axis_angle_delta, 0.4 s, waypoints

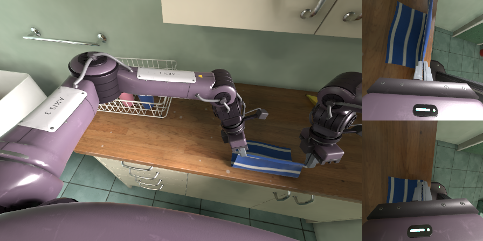R 402 -386 99, -21 -26 -94, -95 -17 26, 3. L 402 -161 99, -20 -47 -86, -97 -5 25, 2. Camera 129 11 622, 58 11 -81, 18 -98 0

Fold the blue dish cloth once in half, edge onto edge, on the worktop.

right position: 4.7 -0.1 -2.6; rotation: -0.26 0.76 0.60 8.4; gripper: 0.5
left position: 4.8 -0.1 -2.6; rotation: -0.12 0.98 0.17 7.0; gripper: 0.0
